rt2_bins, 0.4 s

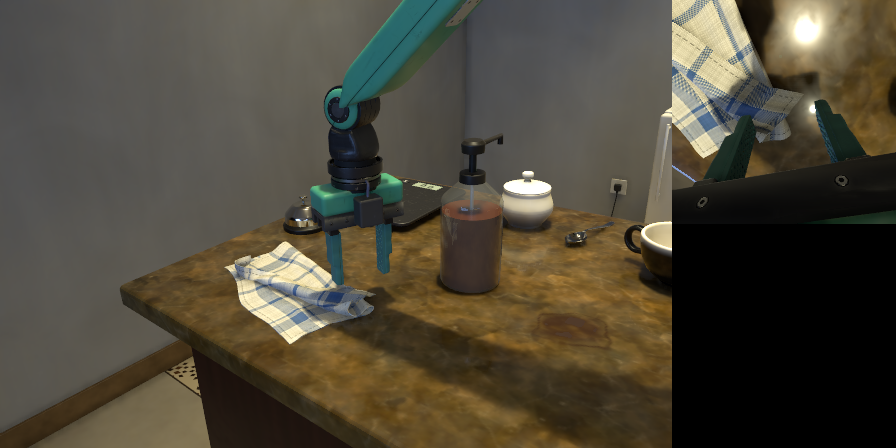R 487 57 1049, 0 0 -100, -42 -91 0, 57. Camera 38 559 1386, 65 -66 -37, -73 -68 -7

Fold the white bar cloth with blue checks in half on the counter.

0 128 127 108 128 128 125 123
